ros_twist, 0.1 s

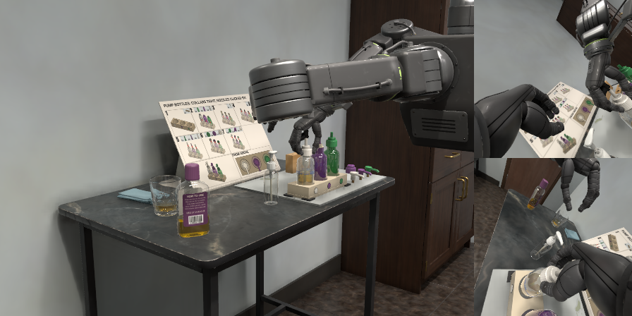R 439 10 138, -2 -2 -100, 60 80 -2, 25, tips 15 22 104, 21 58 105, 4 61 105, -8 34 49, -18 33 44. L 474 139 222, 48 -43 -77, -57 51 -64, 14, tips 13 -26 105, 17 -53 105, 4 -53 106, -11 -53 102, -23 -55 92. Base. Camera -310 1153 397, 65 -73 -20, -75 -66 -1

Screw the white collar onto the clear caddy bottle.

right_twist: {linear: {x: 0.006, y: 0.000, z: 0.004}, angular: {x: 0.01, y: -0.04, z: -2.01}}
right_gripper: {position: 0.011}
right_thumb: {thumb_x: 0.001, thumb_y: 0.052, thumb_z: -0.018}
right_index: {index_x: -0.002, index_y: -0.031, index_z: -0.007}
right_middle: {middle_x: -0.004, middle_y: -0.034, middle_z: -0.012}
right_ring: {ring_x: 0.000, ring_y: 0.000, ring_z: 0.000}
right_little: {little_x: 0.000, little_y: 0.000, little_z: 0.000}
left_twist: {linear: {x: 0.000, y: 0.000, z: 0.000}, angular: {x: 0.00, y: 0.00, z: 0.00}}
left_gripper: {position: 0.014}
left_thumb: {thumb_x: 0.000, thumb_y: 0.000, thumb_z: 0.000}
left_index: {index_x: 0.000, index_y: 0.000, index_z: 0.000}
left_middle: {middle_x: 0.000, middle_y: 0.000, middle_z: 0.000}
left_ring: {ring_x: 0.000, ring_y: 0.000, ring_z: 0.000}
left_little: {little_x: 0.000, little_y: 0.000, little_z: 0.000}
cmd_vel: {linear: {x: 0.000, y: 0.000}, angular: {z: 0.00}}
